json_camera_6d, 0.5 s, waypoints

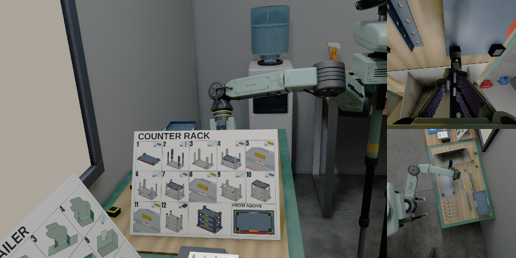R 109 111 1211, 5 98 -20, 97 -9 -23, 3. Base. Camera 627, -7 -94 -33
{"arm": {"position": [0.109, 0.111, 1.211], "rotation": [0.245, 0.188, 0.951, 0.968, -0.094, -0.231], "gripper": 0.003}, "base": [0.000, 0.000, 0.000]}

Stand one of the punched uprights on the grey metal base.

{"arm": {"position": [0.116, 0.112, 1.217], "rotation": [0.202, 0.255, 0.946, 0.979, -0.021, -0.204], "gripper": 0.000}, "base": [0.000, 0.000, 0.000]}
